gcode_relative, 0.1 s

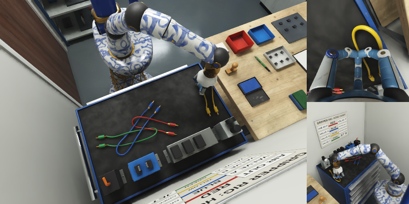R 523 279 6, 1 -1 -100, 93 38 1, 0, tips 0 -6 133, 6 4 134, -5 4 134. Base. Camera 767 -82 786, -33 13 -94, 40 92 -1

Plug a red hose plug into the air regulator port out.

G91 G1 X0.2 Y-0.2 Z2.8
